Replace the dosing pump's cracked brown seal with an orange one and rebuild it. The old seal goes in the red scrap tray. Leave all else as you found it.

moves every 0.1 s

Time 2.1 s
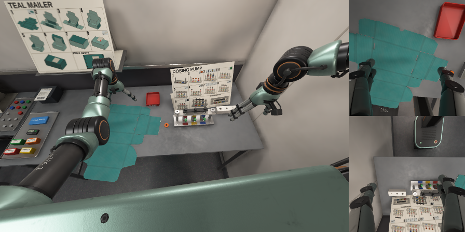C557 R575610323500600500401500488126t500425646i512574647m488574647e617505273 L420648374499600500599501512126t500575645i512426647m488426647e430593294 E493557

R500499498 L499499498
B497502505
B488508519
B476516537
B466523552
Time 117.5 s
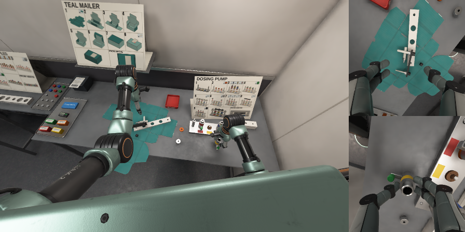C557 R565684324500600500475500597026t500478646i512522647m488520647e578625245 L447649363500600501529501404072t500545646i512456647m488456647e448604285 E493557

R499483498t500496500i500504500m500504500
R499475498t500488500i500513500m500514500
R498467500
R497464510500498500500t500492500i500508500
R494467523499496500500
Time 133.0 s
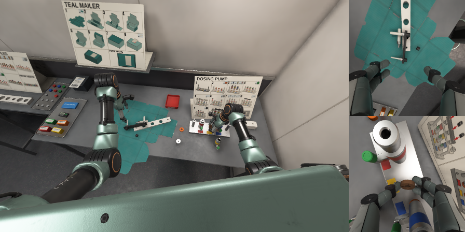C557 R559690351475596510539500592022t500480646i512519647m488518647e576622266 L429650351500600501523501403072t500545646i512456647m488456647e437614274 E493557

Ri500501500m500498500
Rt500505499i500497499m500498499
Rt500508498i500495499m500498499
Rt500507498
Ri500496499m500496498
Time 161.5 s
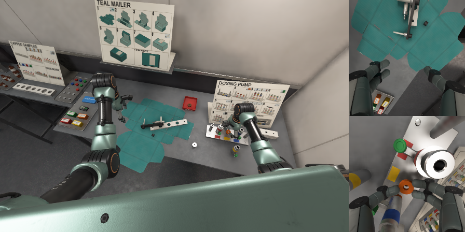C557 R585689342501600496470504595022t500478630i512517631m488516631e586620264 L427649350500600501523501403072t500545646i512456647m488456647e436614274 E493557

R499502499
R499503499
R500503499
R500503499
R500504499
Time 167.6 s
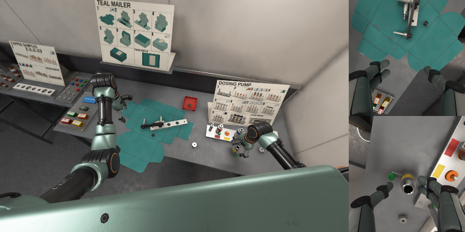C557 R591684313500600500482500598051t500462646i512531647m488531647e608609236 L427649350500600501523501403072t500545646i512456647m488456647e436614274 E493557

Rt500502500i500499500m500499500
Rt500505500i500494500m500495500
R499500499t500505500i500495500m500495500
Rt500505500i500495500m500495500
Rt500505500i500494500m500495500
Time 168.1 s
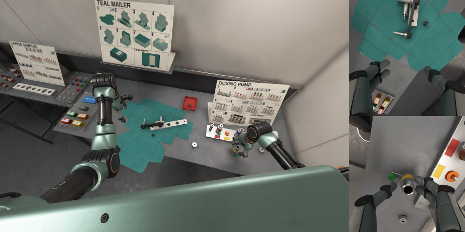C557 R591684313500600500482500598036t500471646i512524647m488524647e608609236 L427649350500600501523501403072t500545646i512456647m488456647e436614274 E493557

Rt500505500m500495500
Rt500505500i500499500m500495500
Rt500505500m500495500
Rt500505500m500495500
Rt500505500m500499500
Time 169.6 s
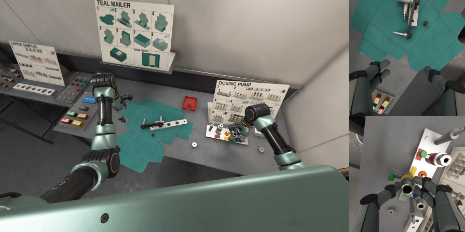C557 R585671330498600499484500599022t500480645i512520647m488517647e603613249 L427649350500600501523501403072t500545646i512456647m488456647e436614274 E493557

R500499538500500500500
R504501528
R503503516
R501502506
R499501500
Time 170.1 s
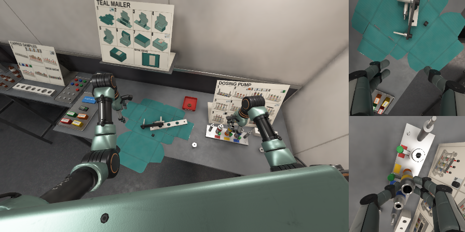C557 R586673341498600499484501599022t500480645i512520647m488517647e594616261 L427649350500600501523502403072t500545646i512456647m488456647e436614274 E493557

hold
hold
hold
hold
R500497498500501500500
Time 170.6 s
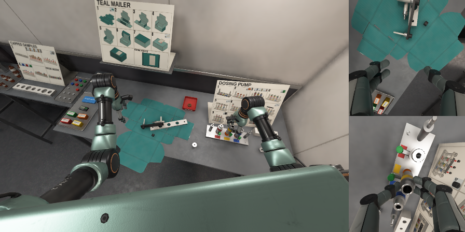C557 R586674341498600499484500599022t500480645i512520647m488517647e594617261 L427649350500600501523501403072t500545646i512456647m488456647e436614274 E493557

R499498498500503501500
R499499499499503501500
R499501499
R499502500
R499503499
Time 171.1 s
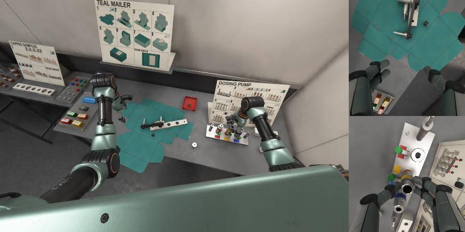C557 R586675341497600498487501599022t500480645i512520647m488517647e593617262 L427649350500600501523501403072t500545646i512456647m488456647e436614274 E493557

R499503498
R499503498
R499502499
hold
hold
hold
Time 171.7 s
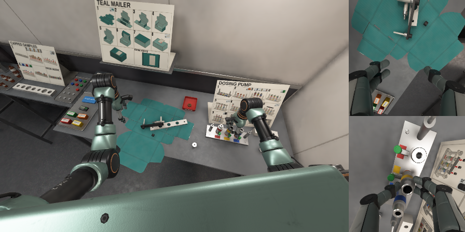C557 R586678341497600498487501599022t500480645i512520647m488517647e592617262 L427649350500600501523501403072t500545646i512456647m488456647e436614274 E493557

R499498498
R499499498
R499500499
R500500499
hold
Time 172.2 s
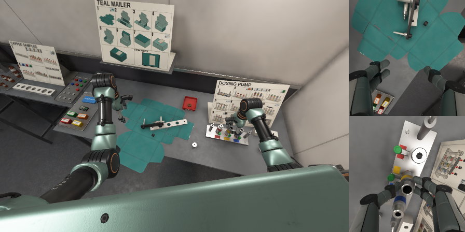C557 R586678341497600498487501599022t500480645i512520646m488517646e592617262 L427649350500600501523501403072t500545646i512456647m488456647e436614274 E493557

hold
R500501499t500516493i500487495m500487495 L502502498t500499500i500502500m500501500
R500502499t500508497i500494498m500494498 L504506497499500499500t500491500i500510500m500510500
Rt500499500i500501500m500501500 L505509496498500498500t500489500i500512500m500512500
R499499499t500499500i500502500m500502500 L506511497498500498500t500489500i500512500m500512500
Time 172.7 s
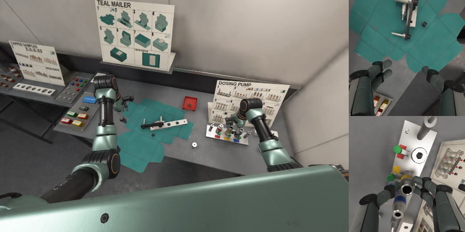C557 R586678342497600499487501599023t500478645i512520646m488518646e592617263 L429652349501600500523500403058t500538646i512463647m488463647e437615274 E493557

R500494499t500497500i500503500m500503500 L508513497498500498500t500488500i500512500m500512500
R500487499t500497500i500504500m500504500 L508514496498500498500t500487500i500512500m500512500
R501478499t500491500i500509500m500511500 L508516495497499497500t500494498i500504499m500504499
R498472499i500507500 L508516494497499497500t500483494i500513496m500513496
R485471502t500495500 L508516494498500498500t500497499i500502499m500502499
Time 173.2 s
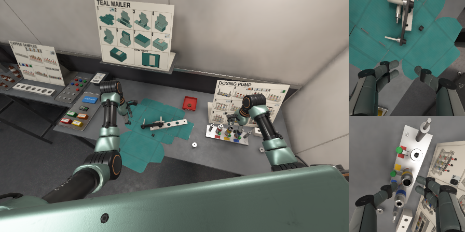C557 R586670342497600499487501599041t500470645i512529646m488527647e595616263 L433661347506600495524493403028t500522644i512477645m488477646e438615273 E493557

R469476506500500499500 L509517494498500498500t500488497i500509498m500510498
R455486512 L508518495497500497500t500505503i500498502m500498502
R449495516500499499500 L507517496497500497500t500497500i500503500m500503500
R446498516 L507516496498499497500t500507503i500497502m500496502
R449497514501499499500 L507515495498499498500
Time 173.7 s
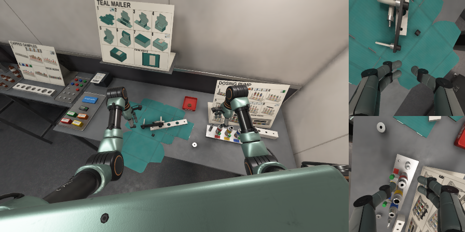C557 R563664348498600498486501599044t500469645i512530646m488530647e573621271 L438670345510599490524487404019t500518644i512482645m488482646e440615272 E493557

R450497514501499499500 L507514494498500498500i500497501
R450498515501499499500 L507513494498500498500
R455499514 L506510496498500498500
R464500511 L504506498
R474500507 L503504499
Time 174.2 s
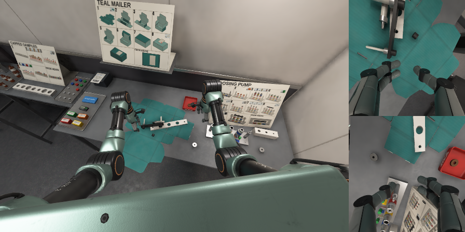C557 R539663356500600499485501599044t500469645i512530646m488530647e549620278 L442677343513598486524483404027t500522646i512479646m488479647e441615272 E493557

R482499504501499500500 L504504498499499499500
R492499500 L503502498
L501500499500500500500
L500499499
hold
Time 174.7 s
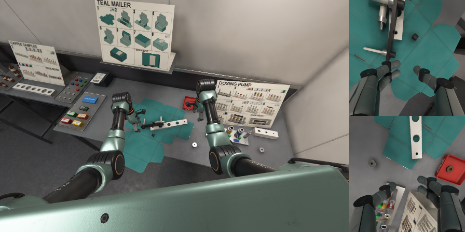C557 R533663358500600500484500599044t500469645i512530646m488530647e545619279 L443678343514598485524482405027t500522646i512479646m488479647e440615273 E493557

hold
hold
R501499499
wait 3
B502502495
B506509481
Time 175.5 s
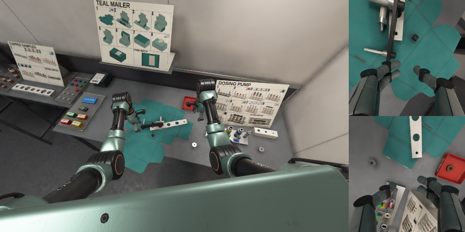C557 R533663358500600500484500599044t500469645i512530646m488530647e545619280 L442678343514598485524482405027t500522646i512479646m488479647e440615273 E493557

B512517464
R498500501 B516522452
B517523450
B514519460
B507511478
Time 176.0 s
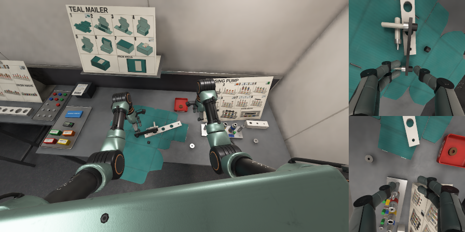C557 R534664357500600500484500599044t500469645i512530646m488530647e547619278 L443679343514598485524482405027t500523646i512479646m488479647e442615271 E493557

hold
hold
hold
hold
hold
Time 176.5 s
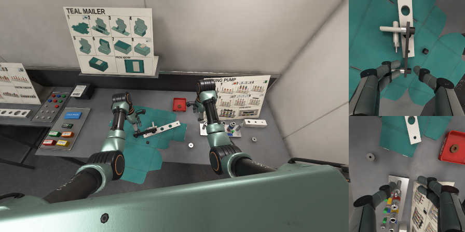C557 R533664358500600500484500599044t500469645i512530646m488530647e544619280 L442678343514598485524482405027t500523646i512479646m488479647e440615273 E493557

hold
hold
hold
hold
L501500498t500498500i500501500m500501500
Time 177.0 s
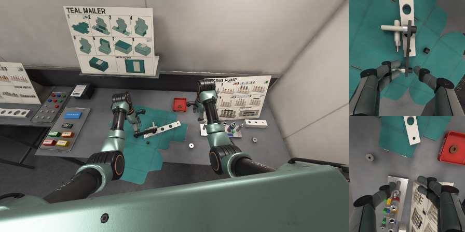C557 R534663358500600500484500599044t500469645i512530646m488530647e545619279 L442678343514598485524482405027t500523646i512479646m488479647e440615273 E493557

L502508497
L503515496
L504515495500501500500i500501500
L504510495
L503506496
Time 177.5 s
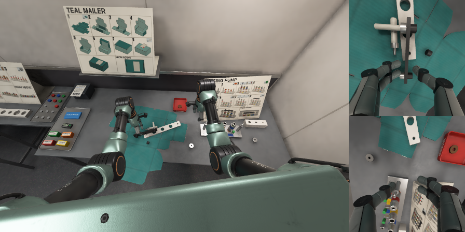C557 R534664358500600500484500599044t500469645i512530646m488530647e545619279 L444685341514598485523482404024t500521646i512480646m488480647e441615272 E493557

hold
L500500499
hold
L500499499
hold
L501500498
L502506498
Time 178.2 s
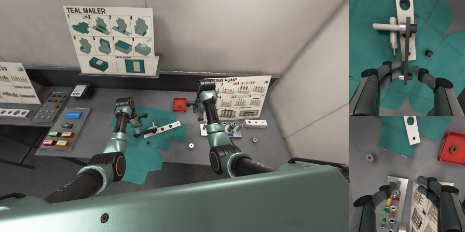C557 R534664358500600500484500599044t500469645i512530646m488530647e545619279 L444686341514598485523482404024t500521646i512480646m488480647e441615272 E493557

L502512498
L502511499
L502509499
L501505499
L500502499500500500500
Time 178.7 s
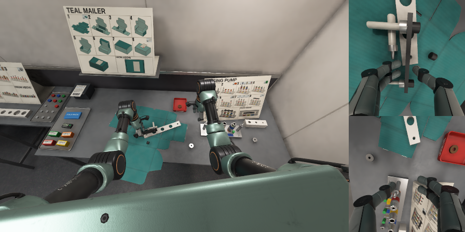C557 R534664358500600500484500599044t500469645i512530646m488530647e545619279 L445691341514598485523482404024t500521646i512480646m488480647e442615273 E493557

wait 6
L501498499
hold
hold
L500499498
Lt500495500i500504500m500505500
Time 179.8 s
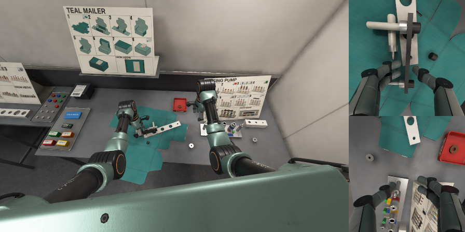C557 R534664358500600500484500599044t500469645i512530646m488530647e545619279 L446692341514598485523482404024t500521646i512480646m488480647e442615273 E493557

L500500499500500499500t500494500
L500501499t500494500i500505500m500506500
Lt500494500i500505500m500506500
Lt500494500i500505500m500506500
Lt500494500i500505500m500506500
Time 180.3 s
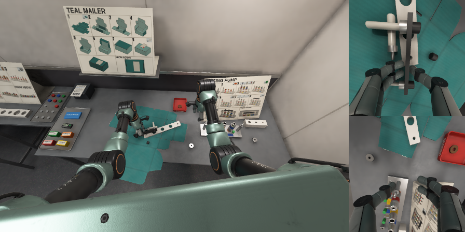C557 R534664358500600500484500599044t500469645i512530646m488530647e545619279 L446692341515598485523481404008t500512646i512487647m488488647e441614273 E493557

Lt500500499i500505500m500506499
Lt500501499i500505500m500501499
Lt500493497i500503499m500505498
Lt500482493i500508496m500510496
Lt500475488i500514493m500516493
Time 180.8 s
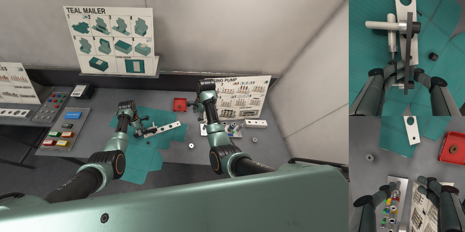C557 R534664358500600500484500599044t500469645i512530646m488530647e545619279 L446692341515598485523481404004t500510646i512490647m488490647e441614273 E493557

Lt500476487i500517491m500519491
hold
hold
L500489498
L499479498
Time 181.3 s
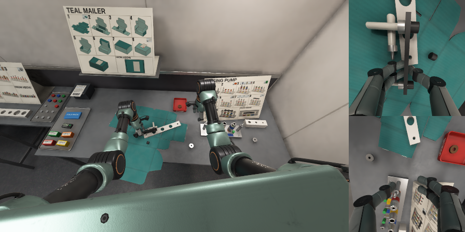C557 R534664358500600500484500599044t500469645i512530646m488530647e545619279 L446691341515598485523482404002t500509645i512489646m488490647e441615272 E493557

L493480499501500501500
L485486499501500502500
L476493499502501502500
L471497499503501503500
L471499499503501503500
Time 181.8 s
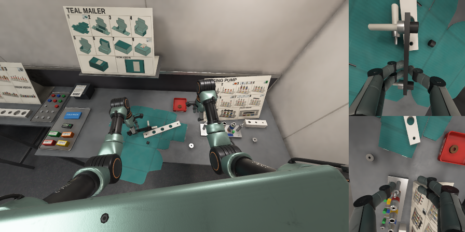C557 R534664358500600500484500599044t500469645i512530646m488530647e545619279 L436685341511599488523485404002t500509645i512489646m488490647e437617270 E493557

L472499499504501503500
L473499499504500504500
L472499498504500504500
L473500498504501503500
L473502499503501503500
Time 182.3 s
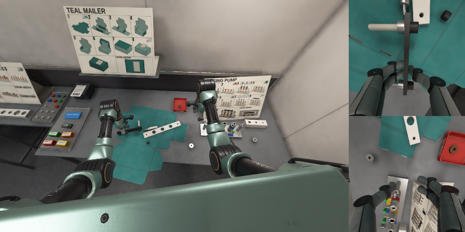C557 R534664358500600500484500599044t500469645i512530646m488530647e545619279 L420685341505600494522493403002t500509645i512489646m488490647e430618266 E493557

L479508499502500502500
L488513498502500501500
L495513497501500501500
L499508498
L501503499
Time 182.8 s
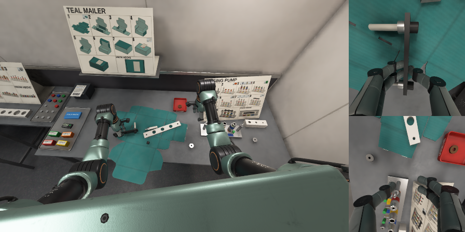C557 R534664358500600500484500599044t500469645i512530646m488530647e545619279 L414691341502600496522496403002t500509645i512489646m488490647e427618266 E493557

L501501499t500479489i500518491
hold
hold
hold
L501498499501500500500
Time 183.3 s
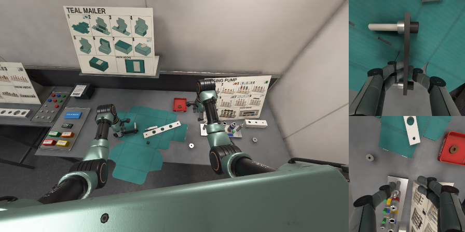C557 R534664358500600500484500599044t500469645i512530646m488530647e545619279 L414692341502600497522496403002t500509645i512489646m488490647e427618266 E493557

L501500498504500500500
L500501497506500500500
L499502496506500500500
L500502496506500500500
L500503498
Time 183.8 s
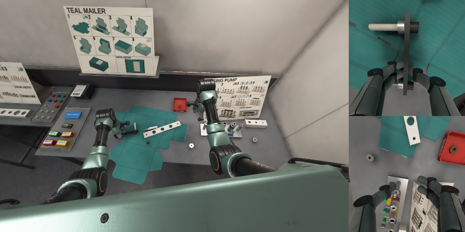C557 R534663358500600500484500599044t500469645i512530646m488530647e545619279 L414694340502600506522506403002t500509645i512489646m488490647e427621260 E493557

L500502500
hold
hold
hold
hold
hold
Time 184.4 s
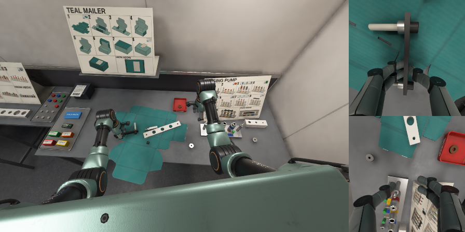C557 R534664358500600500484500599044t500469645i512530646m488530647e545619279 L414694340502600506522506403002t500509645i512489646m488490647e427621260 E493557

R501504498t500497500i500503500m500503500 L501500499t500484492i500514493m500515493
R501510498 L500501500t500494498i500505498m500505498
R501516499m500502500 L500499500t500501500i500499500m500499500
R502520500 L500495499t500502500i500498500m500498500
R501522500 L501483499t500503500i500497500m500497500
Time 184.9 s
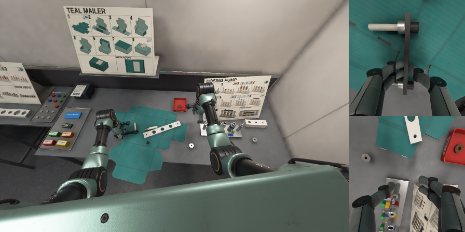C557 R534670358500600500484500599049t500466645i512533646m488533647e546619279 L414694340502600506522506403006t500511646i512487647m488488647e426621260 E493557

R500523500 L501469499t500504500i500496500m500496500
R499520499 L501459499498500501500t500513500i500489500m500489500
R500515499 L500457499496500502500t500514500i500489500m500488500
R500510499 L500468500496500501500
R500506498 L500482500497500501500
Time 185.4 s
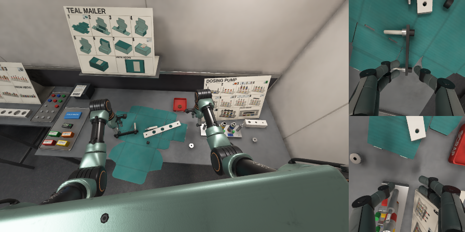C557 R534680358500600500484500599050t500466645i512533646m488533647e546619279 L414676341500600503522503403032t500525646i512476647m488476647e426620261 E493557

R500502499 L500492499
L501498498499500500500
hold
R500499498
hold
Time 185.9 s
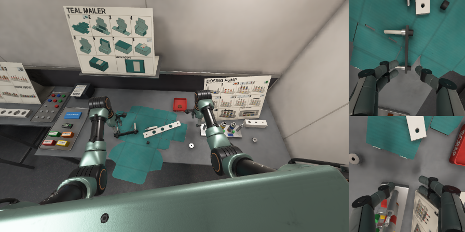C557 R534681358500600500484500599050t500466645i512533646m488533647e546619279 L414674340500600501522501402035t500527646i512475647m488474647e426620262 E493557

hold
hold
L501499500
hold
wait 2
B499504505
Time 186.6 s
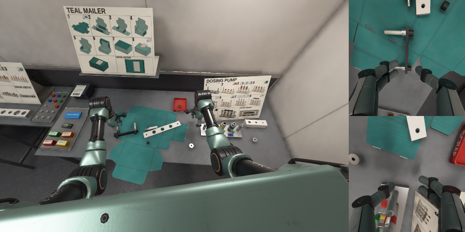C557 R534681358500600500484500599050t500466645i512533646m488533647e546619278 L414674341500600501522501402035t500527646i512475647m488474647e426620262 E493557

B497516518
B494532534
L493501497 B491544547
B489548552
B490546550
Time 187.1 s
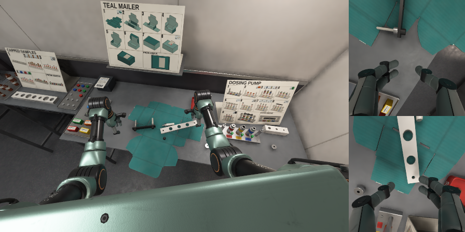C557 R533681357500600500484500599050t500466645i512533646m488533647e546619277 L413674340500600501522501402035t500527646i512475647m488474647e426620261 E493557

B492537540
B496519522
hold
hold
hold
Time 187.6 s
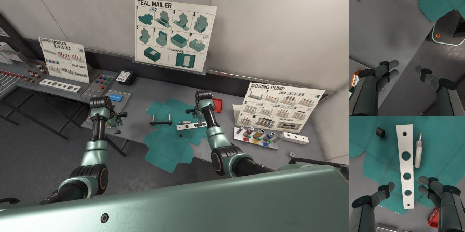C557 R535681358500600500484500599050t500466645i512533646m488533647e547619279 L415674341500600501522501402035t500527646i512475647m488474647e427620263 E493557

hold
hold
hold
hold
hold
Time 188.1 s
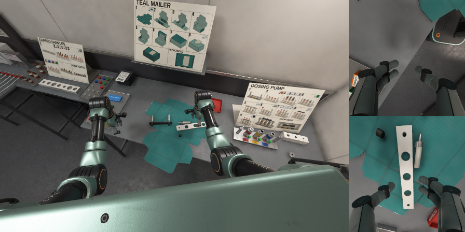C557 R534681358500600500484500599050t500466645i512533646m488533647e548620279 L414674341500600501522501402035t500527646i512475647m488474647e428620262 E493557

hold
hold
R500508499t500501500
R499517498501500500500
R501522497
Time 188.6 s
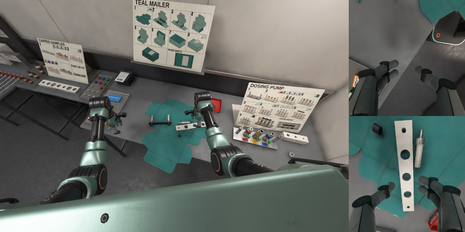C557 R534684358500600500484500599049t500466645i512533646m488533647e546619278 L414674341500600501522501402035t500527646i512475647m488474647e426620262 E493557

R503523497502500501500
R503518499
R502512500
R501506500
R500502499
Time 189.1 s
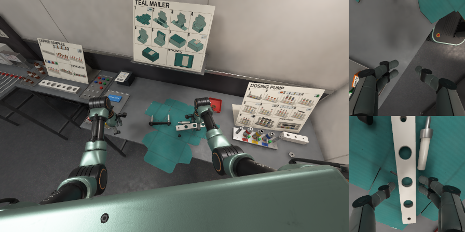C557 R534694358499600502484498599049t500467645i512533646m488533647e547619279 L414674341500600501522501402035t500527646i512475647m488474647e426620262 E493557

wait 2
R500499499
hold
Rt500503500i500496500m500496500
R499500499t500505500i500497500
R498501499t500503500m500497500
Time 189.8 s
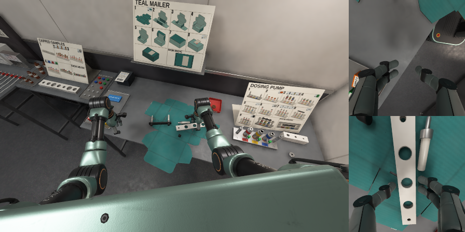C557 R534694358499600502484498599046t500468645i512531646m488531647e547619279 L414674341500600501522501402035t500527646i512475647m488474647e426620262 E493557

R498501499t500506499i500496499m500496499
R499501499t500499500i500499500m500499500
R500502499
R501503499
R500499499t500498501m500501500
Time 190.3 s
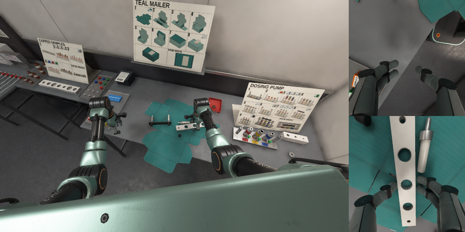C557 R534695358499600502484498599041t500471645i512529646m488529646e547619280 L414674341500600501522501402035t500527646i512475647m488474647e426620262 E493557

Rt500498501
hold
hold
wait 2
Rt500501500i500499500m500499500
Rt500505500i500495500m500495500
